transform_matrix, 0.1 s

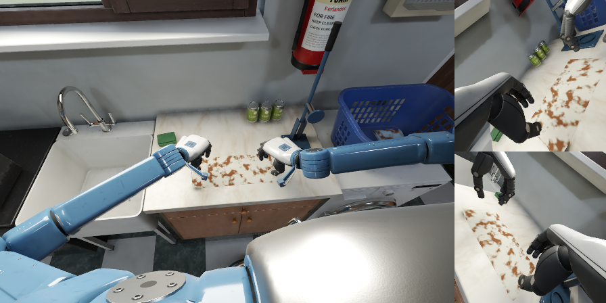R 557 -36 1035, 14 2 -99, 89 43 14, 59, tips 21 26 177, 30 107 178, 6 107 178, -18 108 173, -39 110 155. L 599 252 1034, 13 -2 -99, -89 44 -13, 52, tips 21 -30 177, 30 -103 178, 6 -103 178, -18 -103 173, -39 -107 155. Camera 122 185 1791, 56 -5 -82, -9 -100 0
right matrix: -0.426 0.893 0.145 0.557 0.904 0.428 0.021 -0.036 -0.043 0.140 -0.989 1.035; gripper: 0.059; thumb: 0.021 0.026 0.177; index: 0.030 0.107 0.178; middle: 0.006 0.107 0.178; ring: -0.018 0.108 0.173; little: -0.039 0.110 0.155
left matrix: -0.443 -0.887 0.134 0.599 -0.896 0.444 -0.021 0.252 -0.040 -0.129 -0.991 1.034; gripper: 0.052; thumb: 0.021 -0.030 0.177; index: 0.030 -0.103 0.178; middle: 0.006 -0.103 0.178; ring: -0.018 -0.103 0.173; little: -0.039 -0.107 0.155

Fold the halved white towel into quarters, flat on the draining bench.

right matrix: -0.570 0.813 0.121 0.556 0.821 0.570 0.042 -0.021 -0.035 0.123 -0.992 1.030; gripper: 0.060; little: -0.039 0.111 0.155
left matrix: -0.586 -0.803 0.110 0.613 -0.810 0.586 -0.035 0.238 -0.037 -0.110 -0.993 1.031; middle: 0.006 -0.104 0.178
